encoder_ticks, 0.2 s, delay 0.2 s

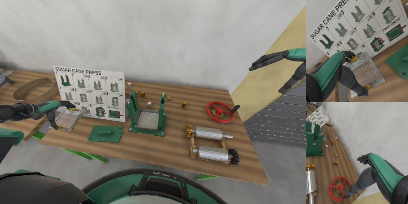R joints 22 75 0 103 108 -70 -28, 462 -340 341, 11 21 -97, 71 67 23, 96, tips 15 -12 123, 21 106 124, 4 106 125, -13 107 122, -28 104 102. L joints 71 119 -101 117 89 -22 -3, 291 519 114, 0 -1 -100, -100 -3 0, 96, tips 16 16 121, 21 -114 119, 4 -113 123, -12 -107 122, -28 -105 102. Torso joints 341. Base. Head 10 48. Camera 94 14 573, 63 12 -77, 17 -98 -1
2298,2902,2053,3218,3271,1247,1725,96,15,-12,123,21,106,124,4,106,125,-13,107,122,-28,104,102,2859,3406,895,3374,3056,1796,2010,96,16,16,121,21,-114,119,4,-113,123,-12,-107,122,-28,-105,102,341,0,0,2048,2162,2595

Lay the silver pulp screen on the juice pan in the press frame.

2293,2902,2055,3219,3272,1249,1723,96,15,-12,123,21,106,124,4,106,125,-13,107,122,-28,104,102,2890,3421,1069,3476,3020,1612,2153,96,13,3,123,21,-102,123,4,-100,125,-12,-107,122,-28,-105,102,342,0,0,2048,2161,2595
